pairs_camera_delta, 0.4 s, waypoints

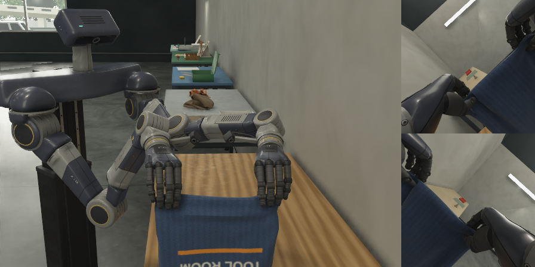R -61 151 891, 8 96 -25, 27 -27 -93, 3, tips 14 41 122, 19 59 125, 4 58 125, -13 55 122, -28 55 109. L 141 148 903, -2 96 -27, 14 27 95, 0, tips 25 -44 122, 20 -61 126, 4 -55 125, -13 -52 122, -27 -53 109. Base. Camera 1572, 1 -96 -28

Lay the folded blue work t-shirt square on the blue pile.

R: position x=-9 y=+51 z=+142 rotation rx=+3.7 ry=+0.1 rz=+0.1 grip=-3 thumb thumb_x=+4 thumb_y=+23 thumb_z=-11 index index_x=+1 index_y=-17 index_z=-6 middle middle_x=+1 middle_y=-8 middle_z=-3 ring ring_x=+1 ring_y=-1 ring_z=+0 little little_x=+0 little_y=+0 little_z=+0 | L: position x=-9 y=+52 z=+144 rotation rx=+3.6 ry=+0.3 rz=+0.1 thumb thumb_x=-6 thumb_y=-21 thumb_z=-11 index index_x=+0 index_y=+19 index_z=-7 middle middle_x=+0 middle_y=+6 middle_z=-3 ring ring_x=+0 ring_y=+0 ring_z=+0 little little_x=+0 little_y=+0 little_z=+0 | base forward=+0 left=+0 turn_left=+0.0
